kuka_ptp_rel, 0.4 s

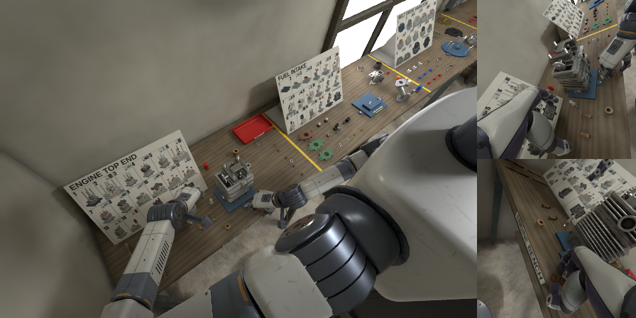R joints 18 15 -84 87 -11 -49 56, 320 74 3, 0 0 -100, 79 61 0, 15, tips 17 26 107, 17 68 108, 6 43 74, -10 40 66, -21 39 60. L joints 18 72 -54 109 72 -30 -20, 417 297 170, 0 0 -100, -67 74 0, 81, tips 15 2 124, 24 -95 125, 6 -95 125, -10 -40 66, -21 -39 59. Torso joints 938. Base. Camera 88 344 950, 44 -31 -84, -58 -82 0

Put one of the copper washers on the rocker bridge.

R: PTP_REL {A1 -0.23, A2 -0.25, A3 0.04, A4 -0.90, A5 -0.39, A6 0.65, A7 0.22}
R: GRIP(15.5)
